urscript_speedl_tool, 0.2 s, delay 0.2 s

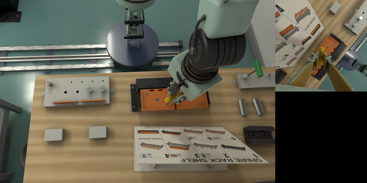R 182 664 213, 0 100 0, -53 0 85, 17. Base. Camera 871, 6 94 32, 100 -6 0

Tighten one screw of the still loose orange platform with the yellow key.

speedl(in_tool([-0.004, -0.003, 0.004, 0.00, 0.01, -1.39]), a=5)
rq_move(255)
set_base([0.000, 0.000, 0.00])
